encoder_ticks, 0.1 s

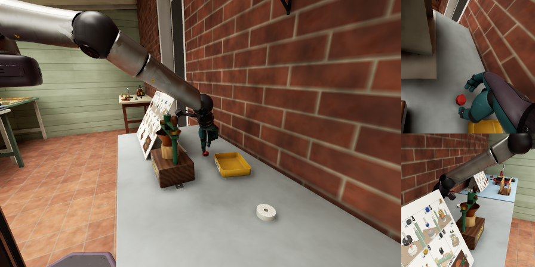R joints 55 102 55 45 -28 37 -75, 634 -272 45, 0 0 -100, 85 53 0, 46, tips 15 16 124, 24 77 125, 6 78 125, -10 41 65, -22 39 58. Torso joints 918. Base. Camera 93 -791 348, 67 68 -31, 71 -71 -2
2676,3204,2668,2557,1731,2468,1193,46,15,16,124,24,77,125,6,78,125,-10,41,65,-22,39,58,918,0,0,2048

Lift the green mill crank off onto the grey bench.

2736,3128,2673,2675,1707,2483,1213,46,16,16,124,24,77,125,6,78,125,-10,41,66,-21,40,58,919,0,0,2048
